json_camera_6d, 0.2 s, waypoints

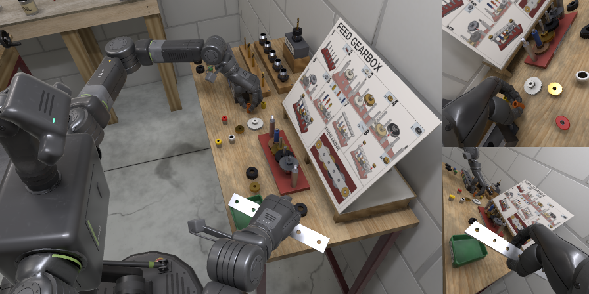R 118 158 709, 30 37 88, 47 -86 20, 26, tips 15 25 124, 24 66 126, 6 67 125, -10 43 56, -22 42 51. L 93 -141 1119, 10 66 74, -95 -15 26, 7, tips 16 -35 124, 24 -57 125, 6 -58 125, -10 -43 57, -21 -42 52. Base. Camera 782, -10 -66 -74
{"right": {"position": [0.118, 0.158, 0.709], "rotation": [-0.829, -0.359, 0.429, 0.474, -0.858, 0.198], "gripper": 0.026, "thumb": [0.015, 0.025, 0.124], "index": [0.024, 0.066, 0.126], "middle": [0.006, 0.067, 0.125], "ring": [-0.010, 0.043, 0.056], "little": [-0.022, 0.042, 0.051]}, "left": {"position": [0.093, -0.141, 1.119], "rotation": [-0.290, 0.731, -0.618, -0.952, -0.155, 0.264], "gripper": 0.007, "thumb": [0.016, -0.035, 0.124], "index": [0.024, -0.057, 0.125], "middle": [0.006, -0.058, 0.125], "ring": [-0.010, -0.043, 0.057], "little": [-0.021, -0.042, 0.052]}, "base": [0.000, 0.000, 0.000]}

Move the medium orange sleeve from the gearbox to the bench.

{"right": {"position": [0.118, 0.158, 0.709], "rotation": [-0.826, -0.363, 0.431, 0.478, -0.856, 0.195], "gripper": 0.012, "thumb": [0.018, 0.050, 0.116], "index": [0.023, 0.054, 0.123], "middle": [0.006, 0.057, 0.122], "ring": [-0.010, 0.043, 0.056], "little": [-0.021, 0.041, 0.052]}, "left": {"position": [0.093, -0.140, 1.121], "rotation": [-0.290, 0.731, -0.618, -0.952, -0.155, 0.264], "gripper": 0.000, "thumb": [0.017, -0.042, 0.122], "index": [0.023, -0.054, 0.124], "middle": [0.006, -0.055, 0.124], "ring": [-0.010, -0.043, 0.057], "little": [-0.022, -0.042, 0.051]}, "base": [0.000, 0.000, 0.000]}
